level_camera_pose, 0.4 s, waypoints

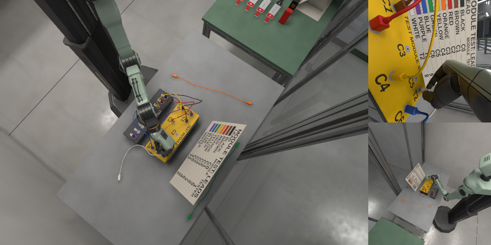R -111 1156 99, -28 77 -58, 91 4 -40, 0, tips 24 44 146, 22 70 148, 8 53 77, -14 51 68. Base. Camera 1289, 0 98 22, 100 0 0
R472789275472577442591504460000t500500500i500500500m500500500r500500500 B500500500

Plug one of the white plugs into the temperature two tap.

R472792275472577442592504460000t502526489i505475488
